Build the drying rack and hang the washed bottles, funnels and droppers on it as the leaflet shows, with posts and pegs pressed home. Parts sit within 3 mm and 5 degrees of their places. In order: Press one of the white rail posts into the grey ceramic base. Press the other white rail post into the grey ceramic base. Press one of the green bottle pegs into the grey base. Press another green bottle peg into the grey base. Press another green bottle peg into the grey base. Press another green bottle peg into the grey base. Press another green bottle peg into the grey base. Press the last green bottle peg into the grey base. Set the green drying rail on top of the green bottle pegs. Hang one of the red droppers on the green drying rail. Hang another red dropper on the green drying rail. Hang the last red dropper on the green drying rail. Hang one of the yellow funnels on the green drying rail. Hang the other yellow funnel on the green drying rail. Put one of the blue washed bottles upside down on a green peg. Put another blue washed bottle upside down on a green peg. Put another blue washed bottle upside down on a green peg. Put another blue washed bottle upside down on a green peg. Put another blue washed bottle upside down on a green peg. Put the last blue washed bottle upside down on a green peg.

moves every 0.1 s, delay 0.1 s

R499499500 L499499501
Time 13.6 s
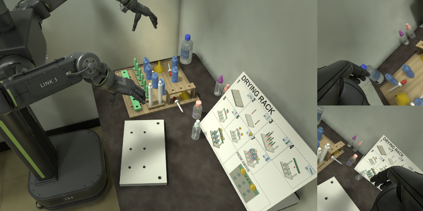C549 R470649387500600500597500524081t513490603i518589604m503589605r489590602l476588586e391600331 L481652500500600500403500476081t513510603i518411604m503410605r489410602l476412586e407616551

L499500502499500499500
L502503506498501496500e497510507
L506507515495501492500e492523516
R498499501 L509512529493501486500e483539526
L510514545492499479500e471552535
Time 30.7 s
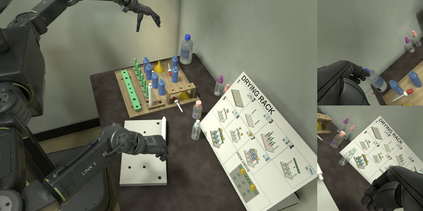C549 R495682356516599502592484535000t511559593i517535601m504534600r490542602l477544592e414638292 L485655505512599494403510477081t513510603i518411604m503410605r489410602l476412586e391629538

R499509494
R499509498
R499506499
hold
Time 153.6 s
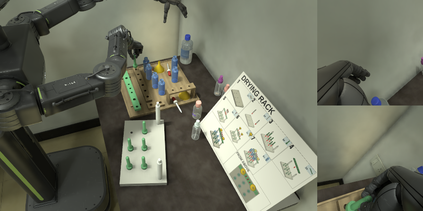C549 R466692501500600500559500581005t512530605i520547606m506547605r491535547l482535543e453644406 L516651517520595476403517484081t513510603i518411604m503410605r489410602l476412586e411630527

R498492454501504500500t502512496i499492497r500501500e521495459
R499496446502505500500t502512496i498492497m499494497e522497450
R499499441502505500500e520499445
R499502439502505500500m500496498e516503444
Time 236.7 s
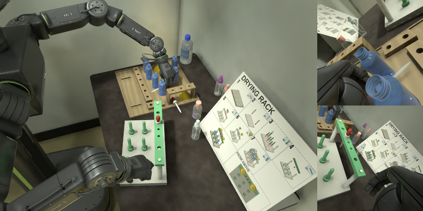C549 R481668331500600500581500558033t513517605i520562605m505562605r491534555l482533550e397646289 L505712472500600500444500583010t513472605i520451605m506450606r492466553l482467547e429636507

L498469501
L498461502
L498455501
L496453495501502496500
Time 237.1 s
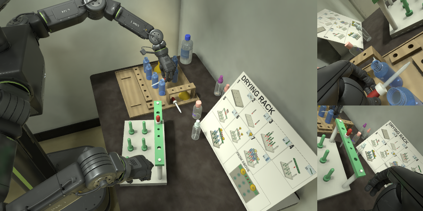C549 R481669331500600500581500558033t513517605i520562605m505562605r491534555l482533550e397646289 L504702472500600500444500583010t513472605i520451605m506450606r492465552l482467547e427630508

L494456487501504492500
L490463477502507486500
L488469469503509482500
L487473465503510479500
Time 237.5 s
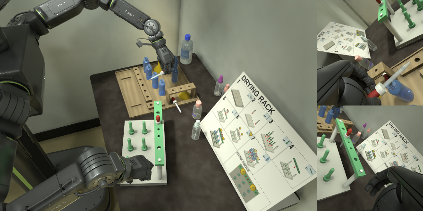C549 R480669331500600500581500558033t513517605i520562605m505562605r491534555l482533550e397646289 L503688467511599502448504585010t513472605i520451605m506450606r492465552l482467547e424619511

L486474464503510478500
L485474464503510478500
L485474464503511477500
L485474464503511478500
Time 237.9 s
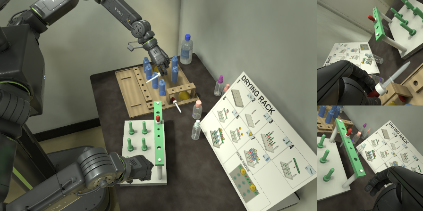C549 R481668331500600500581500558033t513517605i520562605m505562605r491534555l482533550e397646289 L500679455536593503460512591009t513472605i520451605m506450606r492465552l482467547e420609511

L486475464503511478500
L487475463503511478500
L488475461503511477500
L488478458503511477500
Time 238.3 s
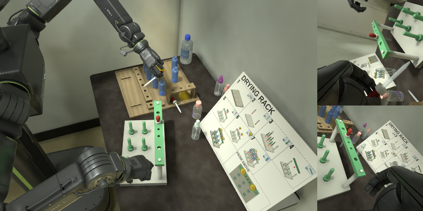C549 R480668331500600500581500558033t513517605i520562605m505562605r491534555l482533550e397646289 L496670442559580501476517596009t513472605i520451605m506450606r492465552l482467547e418598505

L488482454503511478500e504479462
L489486450503510478500e508488464
L489489447503510478500e512499469
L490489446504510477500e516507475
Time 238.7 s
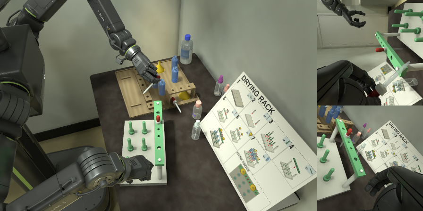C549 R480669330500600500581500558033t513517605i520562605m505562605r491534555l482533550e397646289 L494663426578562495493517598009t513472605i520451605m506450606r492465552l482467547e419590493

L491490445504510477500e518514479
L491489445504511477500e520520482
L491490445503511477500e521526484
L491490446503511477500e522530486
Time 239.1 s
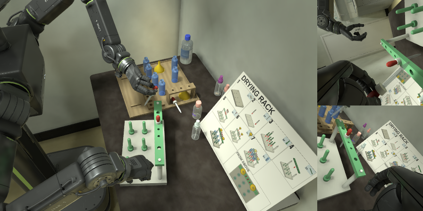C549 R481668331500600500581500558033t513517605i520562605m505562605r491534555l482533550e397646289 L491659407590541487508512599009t513472605i520451605m506450606r492465552l482467547e424593485

L492490447503510478500e522534487
L495492451503509480500e521537488
L499495457502508483500e520539488
L504500464501506487500e518539488
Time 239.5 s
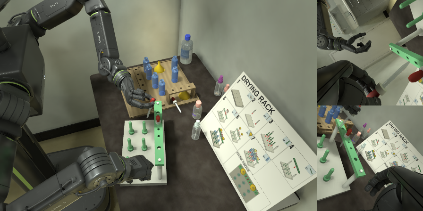C549 R480669330500600500581500558033t513517605i520562605m505562605r491534555l482533550e397646289 L490656389596519478521504598009t513472605i520451605m506450606r492465552l482467547e431603480

L509505470501504491500e515538488
L513509475500503494500e513538488
L515510479500502496500e511538489
L513509484500502497500e508532491
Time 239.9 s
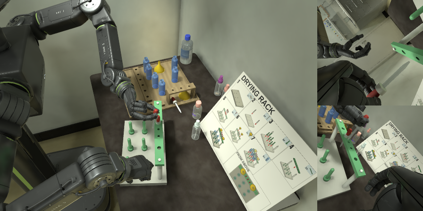C549 R481669331500600500581500558033t513517605i520562605m505562605r491534555l482533550e397646289 L493657378596509474526501597009t513472605i520451605m506450606r492465552l482467547e436615476

L510507489e505525494
L505504494e503516496
hold
hold
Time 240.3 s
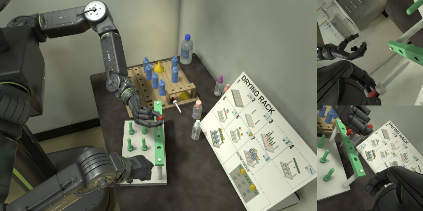C549 R481668331500600500581500558033t513517605i520562605m505562605r491534555l482533550e397646289 L497660374596507473527500596009t513472605i520451605m506450606r492465552l482467547e439624473

hold
L500501503500500499500
L500503504500500498500e501513505
L500504504e501517507
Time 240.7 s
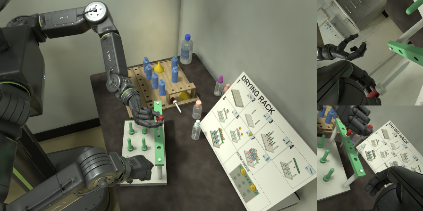C549 R480668330500600500581500558033t513517605i520562605m505562605r491534555l482533550e397646289 L497660374596507473527500596009t513472605i520451605m506450606r492465552l482467547e439624473

L499505503
L498505501
L498505501500500499500e501515503
L498506501
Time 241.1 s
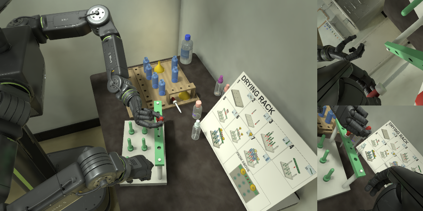C549 R481668331500600500581500558033t513517605i520562605m505562605r491534555l482533550e397647289 L497662375596505473527499596009t513472605i520451605m506450606r492465552l482467547e439629475

L498507502
L498509501e501518502
L498511501e500521502
L497514500e499524503
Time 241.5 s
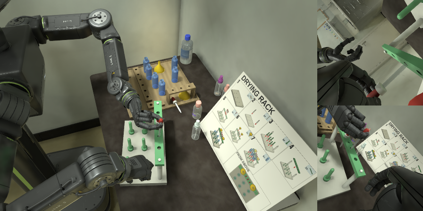C549 R480669331500600500581500558033t513517605i520562605m505562605r491534555l482533550e397646289 L497665375596505473527499596009t513472605i520451605m506450606r492465552l482467547e439634476

L497516500
L497517501
L498518502
L498517502
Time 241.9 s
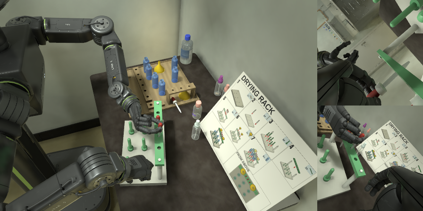C549 R480669331500600500581500558033t513517605i520562605m505562605r491534555l482533550e397646289 L496670375596505473527499596009t513472605i520451605m506450606r492465552l482467547e439641477

L498516501
L497513501
L497510501
L498507501
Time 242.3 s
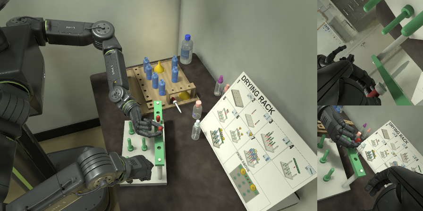C549 R481669331500600500581500558033t513517605i520562605m505562605r491534555l482533550e397646289 L496676375596505473527499596009t513472605i520451605m506450606r492465552l482467547e438647477

L499504501
hold
hold
hold
Rt500503500i500498500m500497500 Lt500496499i500502500
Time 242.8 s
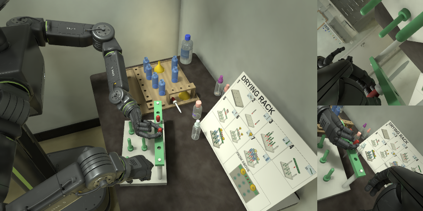C549 R480668331500600500581500558033t513517605i520562605m505562605r491534555l482533550e397646289 L496677375596505473527499596009t513472605i520451605m506450606r492465552l482467547e438649477

Rt500505500i500495500m500495500 Lt500499500i500501500m500501500
Rt500505500m500495500 Lt500501500i500499500m500499500
Rt500505500i500495500m500495500 Lt500501500m500499500
Rt500502500i500499500m500499500 Lt500502500i500498500m500498500
Rt500506498i499497499m500497499r500500499l500500499 Lt500502500i500497500m500497500
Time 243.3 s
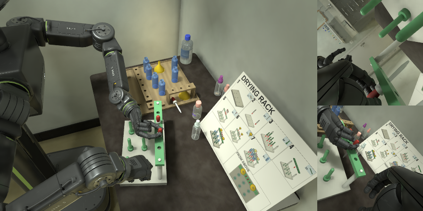C549 R481668331500600500581500558022t513522605i520557605m505556605r491534555l482533550e397646289 L496677375596505473527499596012t513474605i520450606m506449606r492465552l482467547e438649477

Rt500501500i500499500m500499500r501500500l500500499 Lt500505500i500494500m500494500r500500501
Rt500504499i500498500m500497499r500500499 Lt500508500i500491500m500492500r500500502l500500501
Rt500507498i500496499m500496499r500500497l500500498 Lt500506499m500494499
Rt500499500i500501500m500501500r500500501l500500501 Lr500500502l500500501
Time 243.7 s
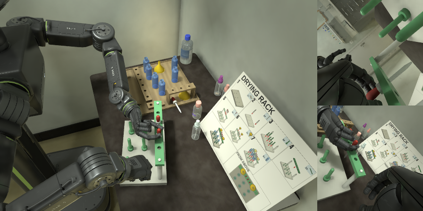C549 R481668331500600500581500558016t513526604i520555605m505554605r492534555l482533549e397646289 L496677375596505473527499596023t513479605i520444606m506443606r492466553l482467547e438649477

Ri500501501m500502501 Ll500500501
Rr500500502 Lm499499500r500501502l500500502
Rt500498501
hold
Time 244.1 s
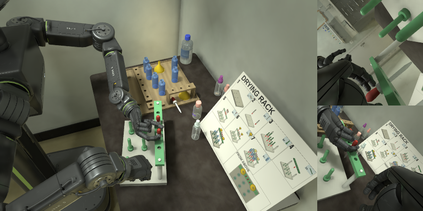C549 R481668331500600500581500558017t513525604i520555606m505554605r492534556l482533550e397646289 L496677375596505473527499596030t513482604i520440606m505440605r492466555l482467550e438649477

L498498500
L497495501
L495490501
L494481502
L493475503
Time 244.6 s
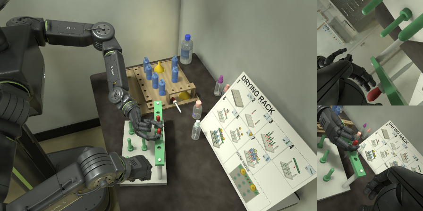C549 R481669331500600500581500558017t513525604i520554606m505554605r492534556l482533550e397646289 L495676375596505473527499596030t513482604i520440606m505440605r492467556l482467550e438647477

L493473504
L492474506499499501500e501475506
L492477510497497503500e500477508
L493480515494493507500
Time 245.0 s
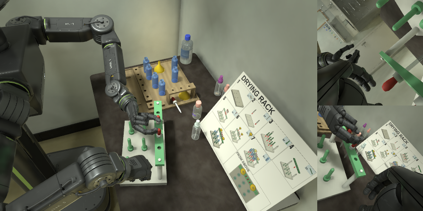C549 R480669331500600500581500558017t513525604i520554606m505554605r492534556l482533550e397646289 L493668376596505473527499596030t513482604i520440606m505440605r492467556l482467550e439640479

L494483522492489510500
L494486528491487512500
L494487531490486513500
L494488533490485514500
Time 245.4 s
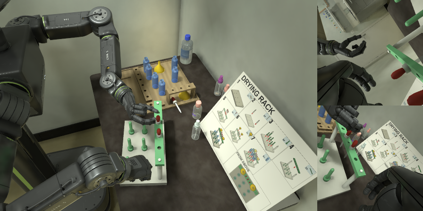C549 R481668331500600500581500558017t513525604i520554606m505554605r492534556l482533550e397646289 L492663383598513482516509598030t513482604i520440606m505440605r492467556l482467550e438634484

L495488533489485514500e494489519
L495489533489485514500
L495488533489485514500
R499499502 L495487533490485514500
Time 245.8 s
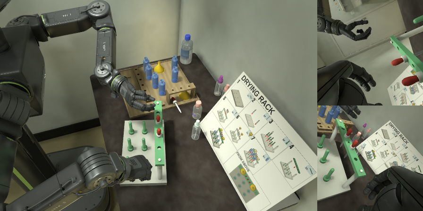C549 R480669331500600500581500558017t513525604i520554606m505554605r492534556l482533550e397646289 L490659394596528496497523597030t513482604i520440606m505440605r492467556l482467550e436631490

R500497506 L494487534490485514500
R502495511500501501500 L494488534490485514500
R505492519 L494488534489485514500e491489518
R508489528499502502500 L495488534489485514500
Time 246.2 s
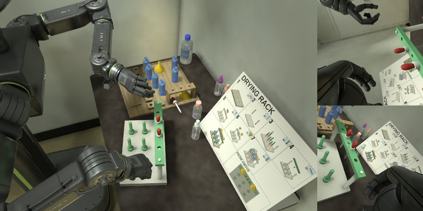C549 R481668332500600500581500558017t513525604i520554606m505554605r492534556l482533550e398646289 L488656406590544508476532592030t513482604i520440606m505440605r492467556l482467550e433628497

R511486537499503502500 L495488534489484514500
R514483545499504502500 L496490533490484515500
R516480550499504502500 L497492533490485515500
R517479554499504503500 L497495533490485514500
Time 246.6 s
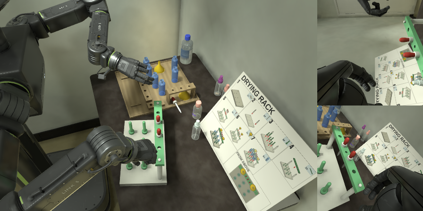C549 R485664343497600499583503556017t513525604i520554606m505554605r492534556l482533550e407638290 L487653417579560516455537581030t513482604i520440606m505440605r492467556l482467550e430625504

R517480556499504503500 L498497533489485514500
R517483557499504503500e547462527 L498497533489485514500e489496515
R517489557499504502500e545463531 L499497533489485514500
R518495556498505502500 L499497533490485514500
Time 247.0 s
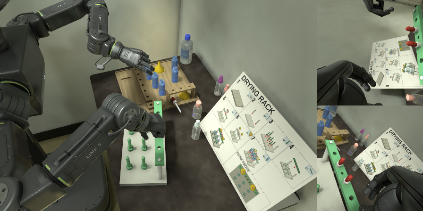C549 R491658361493600497585508552017t513525604i520554606m505554605r492534556l482533550e423626297 L486652428564574520436537567030t513482604i520440606m505440605r492467556l482467550e426624509

R518503556498505502500 L499497533490485515500
R519509557499505503500 L498497533490485515500e487491514
R520512558499504502500 L498497533489485514500e485485514
R520512559499504502500 L497497533489485514500e483481513
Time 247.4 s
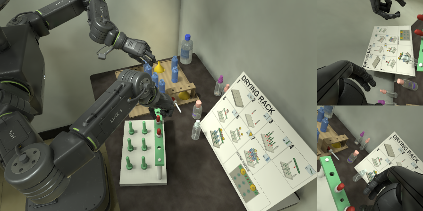C549 R497658380489599495588512547017t513525604i520554606m505554605r492534556l482533550e438616309 L485652439547586520419532550030t513482604i520440606m505440605r492467556l482467550e422622514

R520513559499504502500 L498498533489485514500e483482512
R520513558499504502500 L498498534490485515500e484488512
R521513556499504502500 L499497534490485515500e486493511
R521513556499505502500 L499497533490485514500e486493511
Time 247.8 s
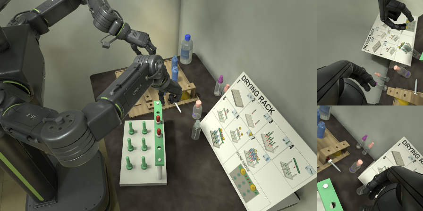C549 R504662399485599494589516542017t513525604i520554606m505554605r492534556l482533550e451611327 L484652450529595515408523531030t513482604i520440606m505440605r492467556l482467550e416617519

R522514555499505502500 L499497532490485513500e486491509
R521515554499504502500 L498498531490486513500e487493509
R519520549500503502500 L498498527492488511500e490496507
R516525542500503501500 L499498523493490509500e492495505
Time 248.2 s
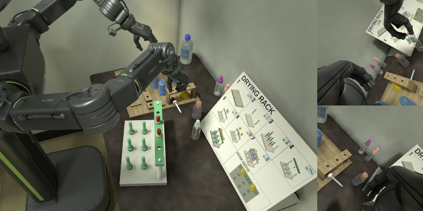C549 R512667418481598493591520537017t513525604i520554606m505554605r492534556l482533550e459612347 L484651461511599507401510513030t513482604i520440606m505440605r492467556l482467550e411614523

R512534533 L499498516495493507500e494493502
R509540525 L499499510497495505500e496493501
R508544519 L499499505e498495500
R507545515
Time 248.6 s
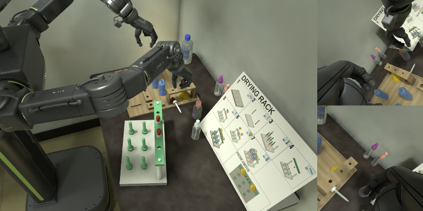C549 R516677431479598493591522535017t513525604i520554606m505554605r492534556l482533550e463618362 L483651467501600500400501503030t513482604i520440606m505440605r492467556l482467550e408612524

R505545511
R502543507
R500541503e502522511
R499540500
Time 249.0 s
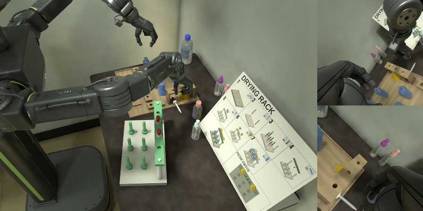C549 R518692436479598493591522535017t513525604i520554606m505554605r492534556l482533550e464627369 L483651468500600500400500502030t513482604i520440606m505440605r492467556l482467550e408611524

R498538499
R498535500
R499528500
R499521499
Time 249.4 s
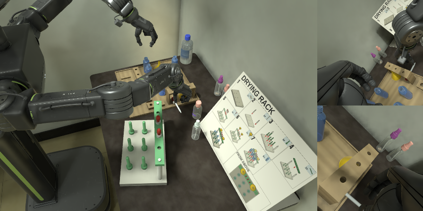C549 R518705436479598494591521535017t513525604i520554606m505554605r492534556l482533550e465633372 L483651468500600500400500502030t513482604i520440606m505440605r492467556l482467550e408611524

hold
R499505499
hold
hold
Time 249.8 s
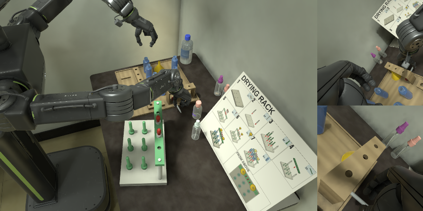C549 R518711436480598494591521535017t513525604i520554606m505554605r492534556l482533550e465637372 L483651468500600500400500502030t513482604i520440606m505440605r492467556l482467550e408611524

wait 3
R499499498
L499499498
hold
hold
